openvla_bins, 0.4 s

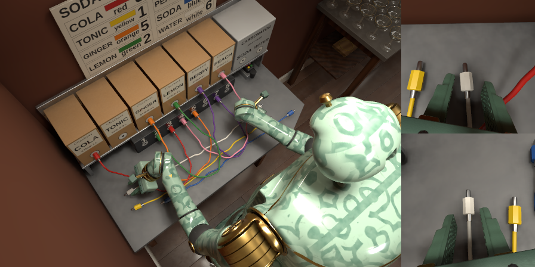R 241 -110 1335, 37 -13 92, 80 55 -24, 30. L -260 210 1186, -62 52 59, -34 -85 40, 35. Base. Camera 1212, 2 -43 -90

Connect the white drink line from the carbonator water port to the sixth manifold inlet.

131 127 133 128 128 128 70 126 131 130 128 128 127 87 128 128 128
